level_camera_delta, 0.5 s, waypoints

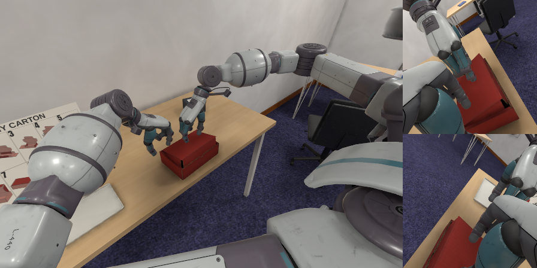R -40 500 621, 0 100 0, -72 0 -69, 31, tips 21 23 153, 21 93 155, 9 54 93. L -159 484 533, 1 100 1, -64 1 -77, 31, tips 21 -23 153, 22 -93 155, 9 -54 93. Base. Camera 1480, 0 62 78, 100 1 0

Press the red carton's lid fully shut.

R508521494500497500501t500500500i500500500 L500500501500500500499t500500500i500500500m499500500 B500500500
